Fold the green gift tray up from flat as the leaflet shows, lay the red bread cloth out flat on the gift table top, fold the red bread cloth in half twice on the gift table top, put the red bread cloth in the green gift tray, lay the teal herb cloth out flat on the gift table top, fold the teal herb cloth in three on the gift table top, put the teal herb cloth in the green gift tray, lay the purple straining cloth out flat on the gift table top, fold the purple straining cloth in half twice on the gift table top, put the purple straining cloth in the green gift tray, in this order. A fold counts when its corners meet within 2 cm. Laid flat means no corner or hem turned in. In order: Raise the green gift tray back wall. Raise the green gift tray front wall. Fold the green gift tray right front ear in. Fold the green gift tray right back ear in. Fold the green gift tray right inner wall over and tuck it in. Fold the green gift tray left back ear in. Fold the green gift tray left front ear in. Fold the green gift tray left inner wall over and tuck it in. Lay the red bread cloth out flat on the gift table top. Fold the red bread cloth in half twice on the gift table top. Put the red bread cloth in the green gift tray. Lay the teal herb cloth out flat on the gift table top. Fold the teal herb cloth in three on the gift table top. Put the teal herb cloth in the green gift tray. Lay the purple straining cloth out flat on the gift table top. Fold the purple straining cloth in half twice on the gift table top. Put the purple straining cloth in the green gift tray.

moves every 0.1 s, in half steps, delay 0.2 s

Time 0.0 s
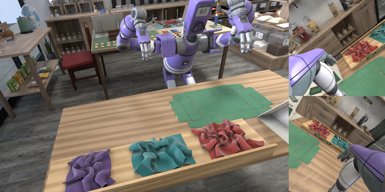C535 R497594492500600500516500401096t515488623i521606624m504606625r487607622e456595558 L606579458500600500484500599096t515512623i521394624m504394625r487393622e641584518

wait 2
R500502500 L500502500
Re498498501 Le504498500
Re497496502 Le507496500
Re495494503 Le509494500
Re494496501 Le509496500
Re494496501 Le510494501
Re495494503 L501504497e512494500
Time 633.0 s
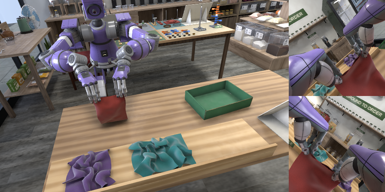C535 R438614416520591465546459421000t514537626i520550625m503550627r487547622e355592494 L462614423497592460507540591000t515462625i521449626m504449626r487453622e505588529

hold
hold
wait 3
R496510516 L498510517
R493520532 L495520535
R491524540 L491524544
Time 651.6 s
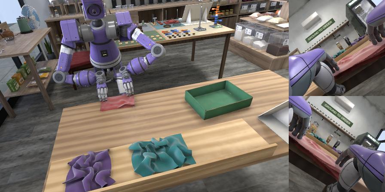C535 R424666487515573433516432429060t515509624i521584625m504584625r487585622e337644538 L462664496515573434483568572042t515482625i521425626m504426625r487424622e517613552

R504498479t500503500i500497500m500497500r500497500 L504500486t500497500i500503500m500503500r500503500
R501494490t500505500i500496500m500495500r500495500 L500496493i500502500m500501500r500507500
R499490503t500507500i500493500m500495500r500493500 L499494503t500492498i500504499m500502499r500507500
R498490508t500505500m500495500 L499494505t500495500i500505500m500504500r500503500
R498490508t500506500i500493500m500493500r500493500 L500494504t500496500i500505500m500505500r500505500
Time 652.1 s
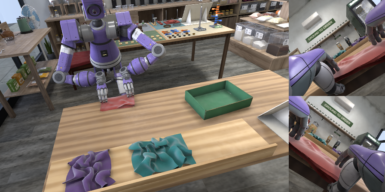C535 R425665483515573433516432429053t515512624i521580626m504580625r487581622e338643536 L462664493515573433483568571037t515480625i521428625m504428625r487429622e518614553

R498490508t499510500i500494500m500490500 L500494504t500498501r500505500
R498490508t499511500i500492500m500493500r500493500 L500494504t500496500i500505500m500505500r500505500
R499492510t500511500i500494500m500495500r500495500 L498494504t500495500i500505500m500505500r500505500
R499496510t500510500i500492500m500493500r500493500 L498496504502500499500t500495500i500505500m500505500r500505500
R498498508503500501500t500506500i500493500m500495500r500489500 L499496505t500495500i500505500m500505500r500505500
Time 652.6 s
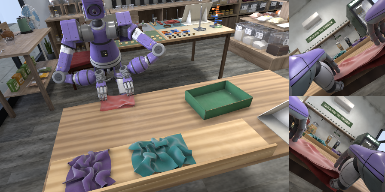C535 R425662486515573433516432429029t515525624i521570626m504569625r487571622e337643536 L462662494515573433483568571023t515473624i521435625m504434625r487436622e519613554

R498496508i500493500m500495500r500495500 L500498504502500499500t500496500i500505500m500505500r500506500
R500496507t500504500i500493500m500495500r500494500 L500498504t500495500i500505500m500505500r500506500
R500498507t500504500i500493500m500495500r500494500 L498498504t500495500i500505500m500505500r500506500
Rt500505500i500493500m500495500 L499498503501500502500t499495500i500505500m500505500r500506500
Rt500505500i500493499m500495500r500494500 Lt499495500i500506500m500505500r500506500
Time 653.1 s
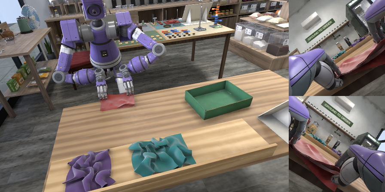C535 R424661488515574434516433428012t515534625i521559626m504561625r487561622e336643537 L462661496515574434484568572009t516466625i521442626m504442625r487445622e519613554

R500500500t500505500i500492499m500495500r500494500 Lt500494499i500507499m500506499r500506500
Rt500506500i500492498m500495500r500494500 Lt500492499i500508498m500507499
Rt500508500i500496499m500494500r501494500 Lt500496499i500508498m500508499
Rt500506499m500493499r501495499 Lt500491497i500506498m501504498
Rt500505498m500492499 Lt501483495i499510497m501506497
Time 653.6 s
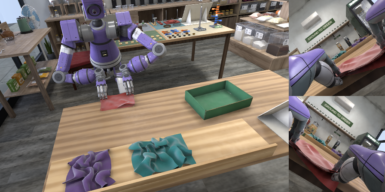C535 R424661488515574434516432428004t515536626i521554627m504555626r487552622e336643538 L462661496515574434483567572004t515465626i521446626m503445627r487451623e519613554

R501496497503500501500t501512497i500493498m500496498 L501500497t502475492i498512495m501508496
R502484492t502520494i499490497m501495497e504494486 L502486492504500500500t502475491i498512495
R502472487505500501500t502526491i499487495m501494495e505490481 L504474486505500501500
R503466485505500501500t502525491i499486495m501493496e507490480 L503466485505500501500m501507496
R503460482505500501500m500492496e509492479 L503460482505500501500t502478492
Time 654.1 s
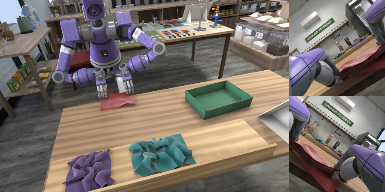C535 R424659487515575435517433427000t515538626i521553626m504553627r488547621e337643536 L462659495515575435484566573000t515463625i520447626m504447627r487452623e520612554

R505454476507500500500e514490471 L508456477507500500500
R506450471510500501500e518486467 L508450470508500502500
R509448467508500502500e520482466 L507450468508500502500
R508448466508500502500e521482465 L507450468508500502500
R507450468508500502500e523482464 L507450468510500501500
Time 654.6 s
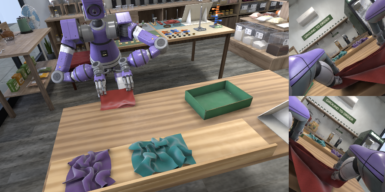C535 R425649482514579440517438423000t516539626i523552626m503553626r488547621e339640530 L463649490514579440483562577000t515462625i520447626m504448626r487453622e523604553

R506456474508500502500e519482469 L505456472508500502500
R503474485 L503474485
hold
hold
hold
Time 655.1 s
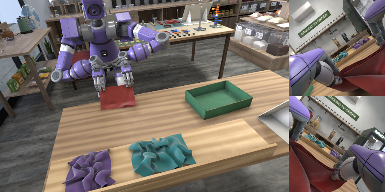C535 R427637475512583446519444419000t516539626i523552626m503553626r488547621e344636522 L465638483512583445482556581000t515462625i520447626m504448626r487453622e525595551

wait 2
R497518511496500498500 L498518513497500499500
R494536522492500498500 L495536524494500497500
R493544527490500499500 L493544527492500498500e492532502
R494542526490500499500 L494542526490500499500e492530502
R494544526492500498500 L494544526490500499500e491534505
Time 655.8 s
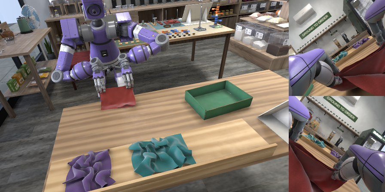C535 R427641477513581443518442421000t516539626i523552626m503553626r488547621e342638525 L464641485513581443482558579000t515462625i520447626m504448626r487453622e524598552

R495544524492500498500 L494542526492500498500e490534506
R496538521 L494536522495500499500e490528503
R496530516496500500500 L496528514495500499500
R495526515497500499500 L496526514
R496524514497500499500 L498524513497500499500
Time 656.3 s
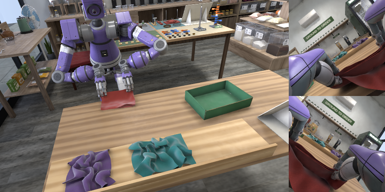C535 R425653484514576437517435426000t516539626i523552626m503553626r488547621e338641532 L462653492514576437483565574000t515462625i520447626m504448626r487453622e522606553

R497526515497500499500e496504509 L499524514497500499500
R498524513497500499500 L496524514497500499500
R497514506 L498514508
R499506503
hold
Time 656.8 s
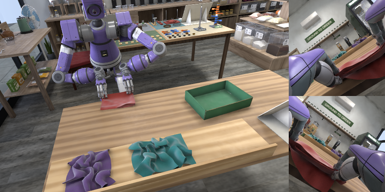C535 R424658487515574435517433427000t516539626i523552626m503553626r488547621e337643536 L462658495515574435484567572000t515462625i520447626m504447626r487453622e520611554

hold
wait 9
R499500503
R499500505t501521493i497488496m501494497r500501500
R498498508t500510496i498497498m501500498r499506501
R498498508t499505498i498498499m501499499r500505500
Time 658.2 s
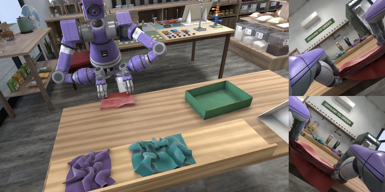C535 R424659488515574435517433427000t516539626i523552626m503552626r488547621e337643536 L462659495515574435484567572000t515462625i520447626m504447626r487453622e520612554

R497498511t499497498i498506499m500505499r500509500
R496498514t500502498i499502499m500501500r500503500
R496498514t500497498i499510499m500507500r500507500
R496498514t500499499i500504499m500502500r500502500
R496498514t500493500i500507500m500507500r500507500
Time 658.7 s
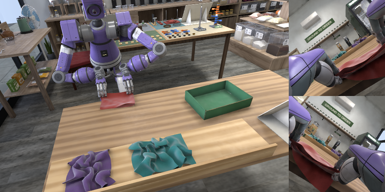C535 R423659491515574435517433427003t515538624i521555626m504555625r488555621e336643538 L462659495515574435484567572000t515462625i520447626m504447626r487453622e520612554

R496500514t500496501i500502500m500503500r500504500
R501508506t500491500i500507500m500508500r500509500
R503518498t500497500i500502500m500503500r500503500
R505520493t500492500i500507500m500507500r500507500
R503520494t500489500i500510500m500511500r500510500e504498495
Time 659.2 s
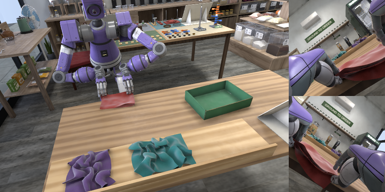C535 R423659494515574435517433427019t515530624i521564625m504564625r488564621e335644540 L462659495515574435484567572000t515462625i520447626m504447626r487453622e520612554

R502518496t500484500i500515500m500515500r500516500
R501518497t500482500i500517500m500517500r500517500
R502518499t500485500i500515500m500515500r500515500
R502518499
R502516499
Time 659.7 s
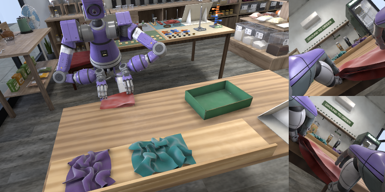C535 R424664492515574435517433428056t515511624i521582625m504582625r488583622e336644540 L462659495515574435484567572000t515462625i520447626m504447626r487453622e520612554

R501516497
R500510493
R501504490
R500504488
R501502486
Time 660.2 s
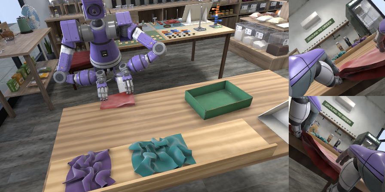C535 R424668491515574435517433428071t515505624i521590625m504590625r488590622e336645540 L462659495515574435484567572000t515462625i520447626m504447626r487453622e520612554

R501502486m500498500
R501502486
R499502487m500498501
R500502488i500499501m500498501
R500502491
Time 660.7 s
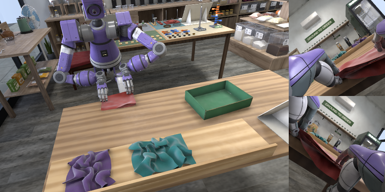C535 R424668489515574435517433428071t515505624i521590625m504590625r488590622e337644539 L462659495515574435484567572000t515462625i520447626m504447626r487453622e520612554

hold
Ri500498500m500497500
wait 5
R498498501497502499500
R498492501495502499500e500498496
R502492492495500499500
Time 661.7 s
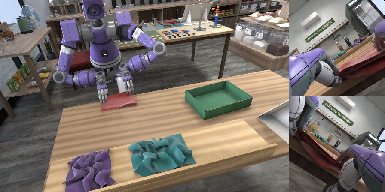C535 R424668487515574435517433428070t515505624i521589626m504590625r488590622e337644538 L462659495515574435484567572000t515462625i520447626m504447626r487453622e520612554

R504494479i500501500m500501500
R506496474
R505496476t500504501i500499500m500498500r500497500
R505494488i500500499m500499500
R500492500t500509500i500497500m500497500r500495500
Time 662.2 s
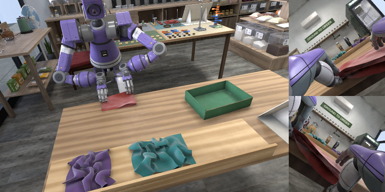C535 R425666484515572432516430430069t515505624i521589626m504588626r488590622e338643537 L462659495515574435484567572000t515462625i520447626m504447626r487453622e520612554

R499490505t500503500m500496500r500496500
R497490506t500502500i500494500m500495500r500495500
R499490505t500503500i500496500m500495500r500495500
R499490505t500505500i500494500m500495500r500495500
R499490505t500503500i500495500m500495500r500495500
